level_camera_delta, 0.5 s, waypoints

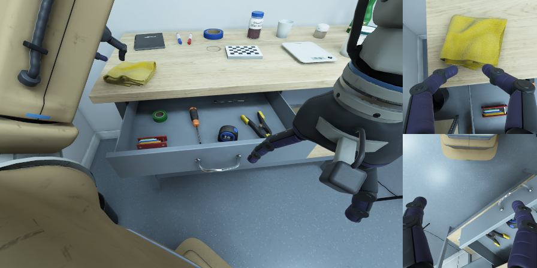R 147 238 122, 0 100 0, -79 0 62, 126, tips 0 -74 146, 0 74 147. L -278 229 537, -3 81 58, 100 0 5, 36, tips 0 27 146, 0 -26 146. Camera 496, 0 74 68, 100 0 0

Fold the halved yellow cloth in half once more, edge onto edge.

R500500500500500500500 L530525544481515510491t500497500i500503501
